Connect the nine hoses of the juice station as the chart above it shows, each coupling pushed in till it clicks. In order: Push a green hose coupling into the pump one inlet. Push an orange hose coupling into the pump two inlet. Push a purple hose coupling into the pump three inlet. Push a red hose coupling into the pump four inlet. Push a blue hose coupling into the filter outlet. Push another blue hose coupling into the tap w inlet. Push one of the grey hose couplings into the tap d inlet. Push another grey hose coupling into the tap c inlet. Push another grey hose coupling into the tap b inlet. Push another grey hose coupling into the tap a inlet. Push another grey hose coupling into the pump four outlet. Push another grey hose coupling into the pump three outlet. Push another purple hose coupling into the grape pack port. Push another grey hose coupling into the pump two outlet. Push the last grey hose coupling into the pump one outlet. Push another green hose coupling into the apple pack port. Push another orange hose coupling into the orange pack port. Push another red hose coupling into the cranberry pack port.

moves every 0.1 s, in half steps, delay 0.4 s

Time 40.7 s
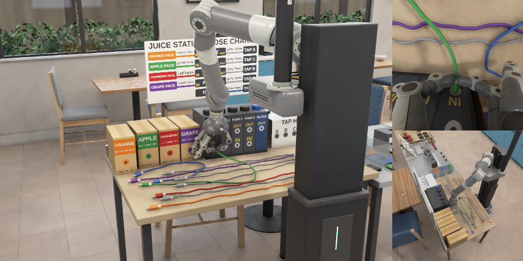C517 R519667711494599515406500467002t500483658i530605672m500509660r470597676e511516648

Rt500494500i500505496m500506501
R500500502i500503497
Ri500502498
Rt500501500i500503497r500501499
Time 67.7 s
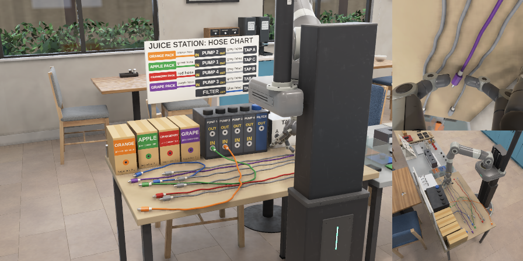C517 R615676721506599511433496574026t500474658i530625657m500524660r470620661e604509694

Rm500497501
Rt500501500m500497501
Rm500496501
hold
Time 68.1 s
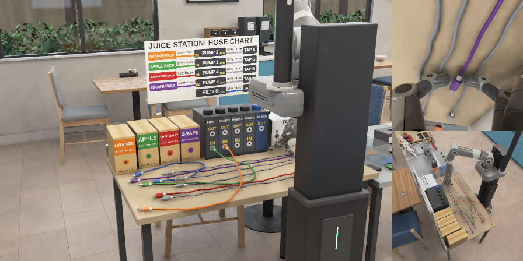C517 R615678722507599511434496575026t500473658i530625657m500522659r470619662e603514695

Rt500502500m500500501
Rt500506498i500497503m500494498r500504496
Rt500505500i500499500m500501501r500506495
Rt500506500
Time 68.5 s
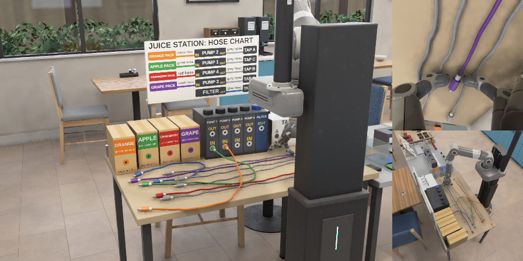C517 R615678723507599512434496575023t500472658i530625657m500519659r470619662e603514695

Rt500504499i500500499m500495499r500504496
Rt500510496i500499500m500484493r500498501
Rt500499501i500505495m500497502r500502498
Rt500503500i500506495m500499500r500502499
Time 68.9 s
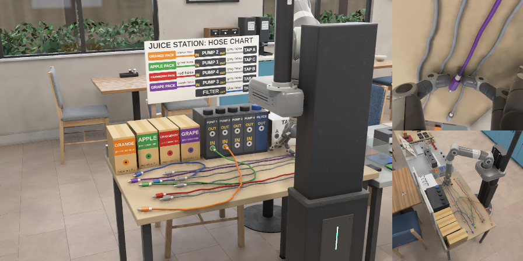C517 R615678723507599511434496575019t500475657i530622659m500518658r470621661e603514695

Rt500510497i500503497m500490495r500497503
Rt500516493i500498501m500480488r500493506
Rt500517491i500493506m500477486r500491507
Rt500517492i500492506r500493506
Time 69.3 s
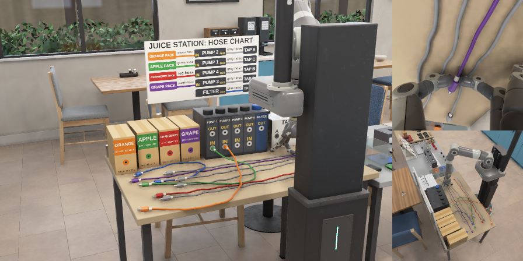C517 R615679723507599511434496575011t500478656i530618663m500512658r470623658e603514695

Rt500517491i500492506r500495504
Rt500517491i500492506m500476485r500497502
Rt500517491i500492505r500497502
hold
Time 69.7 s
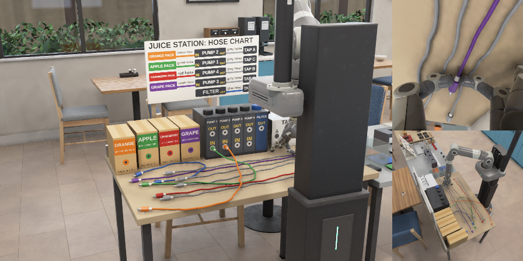C517 R615679723507599512434496575009t500480656i530617663m500513658r470613667e603514695

Rt500518491i500492505r500497502
R502502494
R505494488i500492505m500475484
R503476484498498498500i500492505m500474483
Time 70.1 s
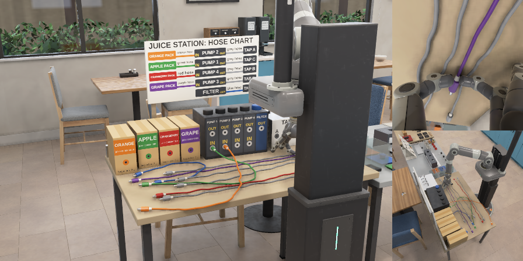C517 R615678723506599512434495575009t500480657i530614666m500513658r470609670e604514695

R501456484500496498500t500518489i500492505m500473482
R499436482500492500500t500517490i500492505
R500422476500488500500i500492504
R496412472502484500500
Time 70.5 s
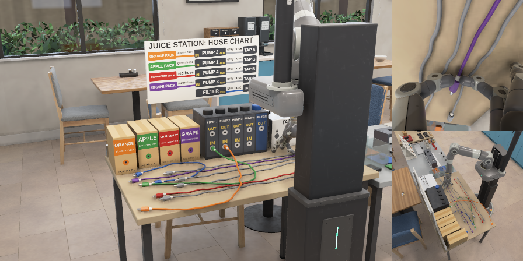C517 R615676721506599512434495575007t500482658i530607670m500513660r470606671e605511694

R488406469502478502500
R484404473502474502500i500496501
R479408481502472502500
R469422490500470502500
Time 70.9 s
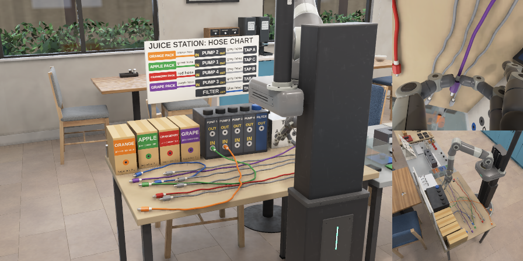C517 R615662717505599513429494570007t500483658i530599675m500514660r470606671e605499690

R458436499500468502500
R452452501502466504500
R446464500502466504500
R442478500502466504500
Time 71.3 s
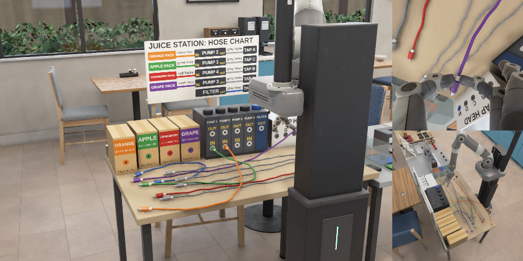C517 R610640712500599516415492551007t500483658i530594676m500514660r470606671e607476675

R436486504502464504500
R436486504502464504500
R438484502502466506500e502494494
R440486502502466506500e504498498
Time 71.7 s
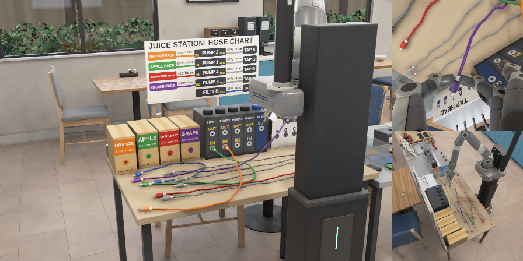C517 R598631712494598517404489527007t500483658i530594676m500514660r470606671e607470669

R440490504502466506500e508504503
R442500500500466504500e509510509
R446512494500470504500e507518517
R449532488500474506500e500532530
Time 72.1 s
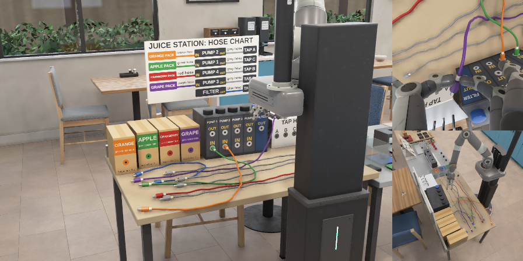C517 R584628712486598516401486500007t500483658i530594676m500513660r470606671e606469668

R449552488500474506500e491546543
R451572487500478504500e480560555
R453584489502482502500e474570558
R453586489502482502500
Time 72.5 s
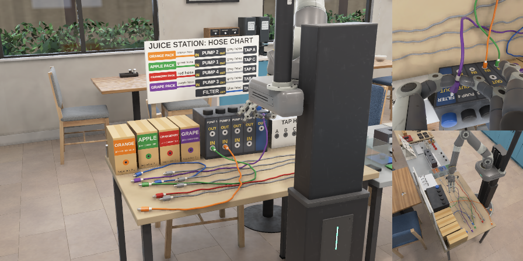C517 R571631711480597512404483477007t500483658i530594676m500513660r470606671e606473672

R457584491500482502500
R462576497500486502500
R468564506500488502500
R473550514502492502500
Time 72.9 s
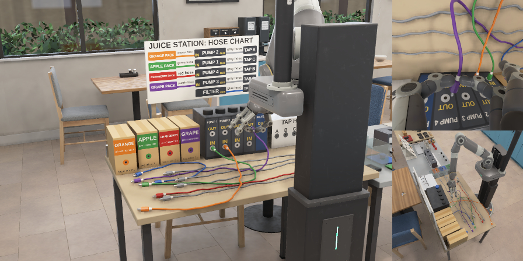C517 R560649709476597508410481462007t500483658i530594676m500513660r470606671e601488684

R479540519502496502500
R486528521
R492518522
R497510516
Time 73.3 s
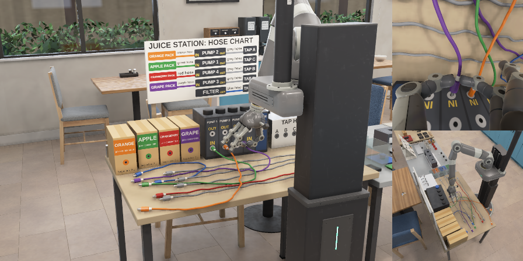C517 R552663710474596505414480453007t500483658i530594676m500513660r470606671e596502692

R497506510
hold
hold
hold
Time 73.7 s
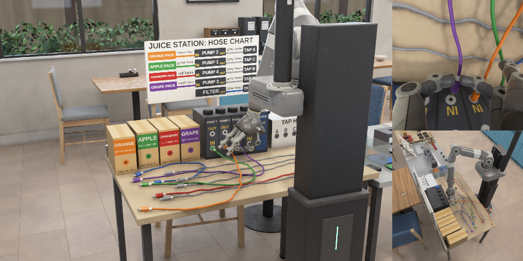C517 R550668714474596505414479452007t500483658i530594676m500513660r470606671e595507694

R496498504500504500500
R491498509498506498500
R489498511498506498500
R491500511498506500500
R495502512
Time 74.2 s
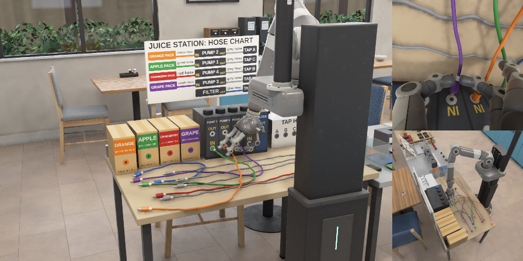C517 R550668715474596506414479453007t500483658i530594676m500513660r470606671e595508694

R495502510
R495500512502500500500
R495500512
R497498508504500500500
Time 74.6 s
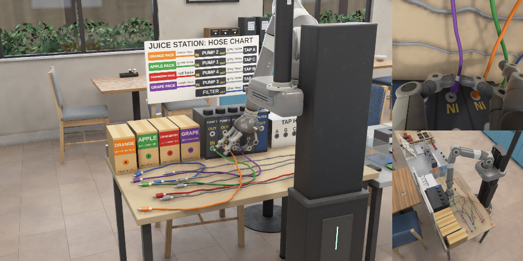C517 R548668717475597505412479457007t500483658i530594676m500513660r470607671e593509694

R499496508508500503500
R499494510508498503500
R501490510508498503500
R501490510508498503500
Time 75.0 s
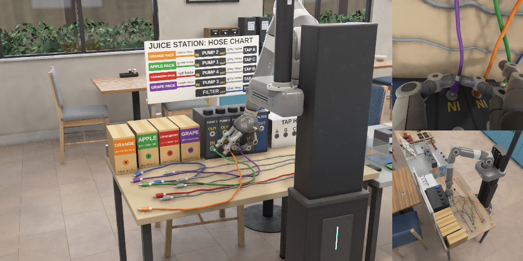C517 R548668718474596506413479456007t500483658i530594676m500513660r470607671e594509695

R501492512508498503500t500518489m500472481
hold
R501494510
R499494508
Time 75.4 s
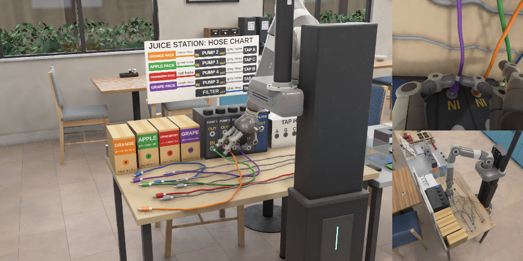C517 R548668719471595510414479454007t500483658i530594676m500513660r470607671e596509694

hold
hold
R499494508
R501494510
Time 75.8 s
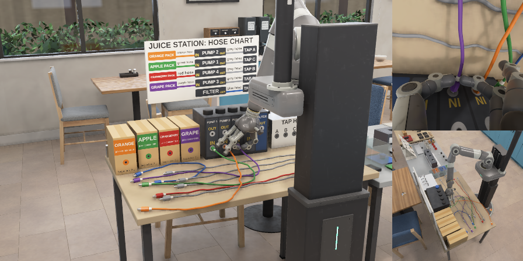C517 R548667720471595512414479453007t500483658i530594676m500514661r470607671e596508694

R501492512m500471480
R501490516
R499492518
R497496520
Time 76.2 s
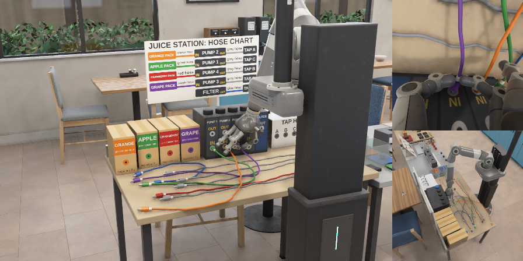C517 R549667720471595511414479453007t500483658i530594676m500514661r470607671e597508694

R496496522
R496496522
hold
hold
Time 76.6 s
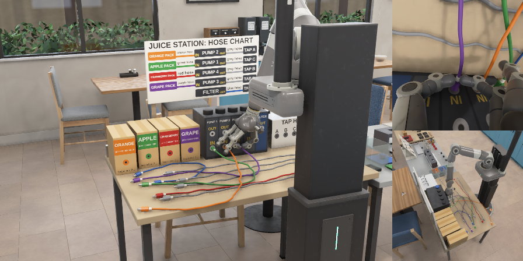C517 R549666720471595511414479453007t500483658i530594676m500514661r470607671e597508694

R499496508
R502496502i500501500
Rt500512492i500508497m500479486r500505497
R502496502t500500497i500519490m500496495r500509494
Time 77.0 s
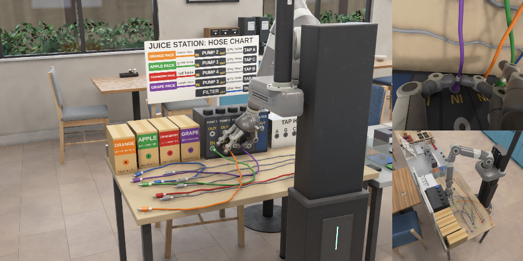C517 R549666721471595511414479453007t500483658i530594676m500514661r470607671e597509694

Rt500492500i500522487m500508498r500515488
Rt500490501i500519487m500511499
Rt500491500i500514489m500511500r500509492
Rt500496500m500505501
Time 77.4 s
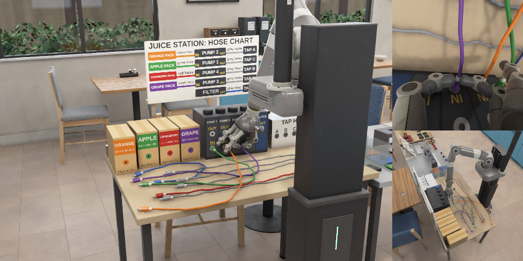C517 R549666721470595512414479453007t500483659i530597675m500514661r470607671e597508694

Rr500507494
Ri500501499m500499500r500507494
Rm500499500r500504497
Rr500504496
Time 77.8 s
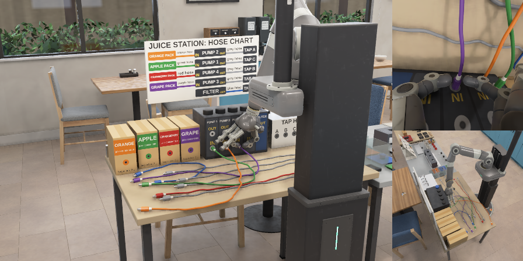C517 R549666722470595512414479453026t500474658i530623659m500524660r470618663e597508694

Rr500502498
hold
hold
R502496498
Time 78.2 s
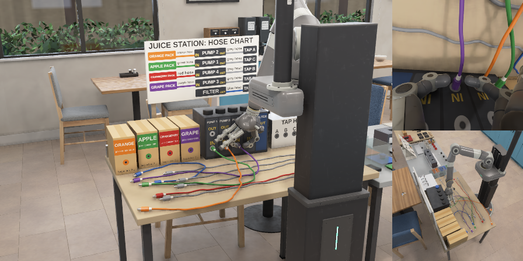C517 R549666722470595512414479453027t500474658i530625657m500524660r470623659e597508694

R504490496
R509480493
R513474485
R518464475
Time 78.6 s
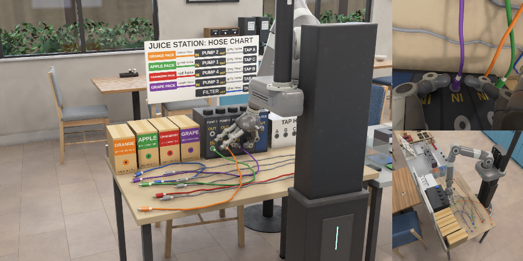C517 R549666721470595512414479453026t500474658i530625657m500524660r470625657e597507694

R524458468500502500500
R533458464500506500500t500503499i500498501m500496499r500498501
R541464463498512498500t500502500i500500499m500498500r500500499
R544468469498520498500t500504498i500498501m500495498r500498502
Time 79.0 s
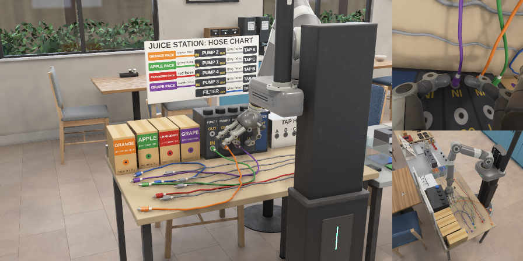C517 R551661719470595512414479453026t500474658i530625657m500524660r470625657e599504692

R548470475498524498500t500501500i500502499m500500501r500502499
R551472482498528496500t500502499i500501500m500496499r500499501
R553474488498534496500t500500501i500501500m500502501r500500499
R553474488498536496500
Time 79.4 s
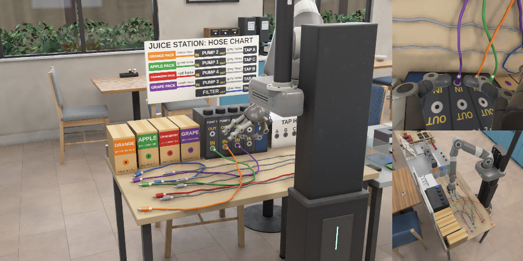C517 R560651711473595515410480461021t500476658i530623657m500521659r470624657e602491686

R555474488498534496500r500502499
R553476488498534496500r500501500
R555480490496534496500i500501499
R553486492496534498500
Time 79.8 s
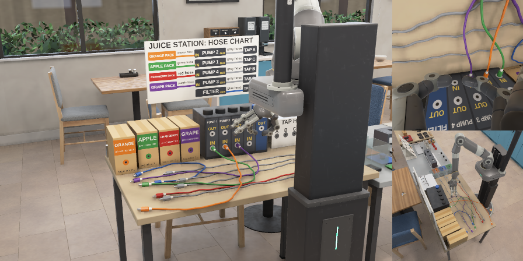C517 R571646707478596519403482481020t500477658i530625657m500520659r470623658e603485682

R551494490496534498500
R547500489498534496500e502494496
R543502491498534496500i500502498e500498498
R545504491496534498500e498500500
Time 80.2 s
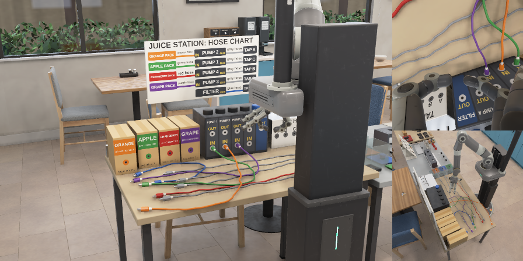C517 R584641705487597523402484511022t500476658i530623658m500522660r470625657e605477676

R545506489496534498500e498502502
R545508489496534498500e500502502
R545508487496536498500e502504502
R545506489496536498500e504502502
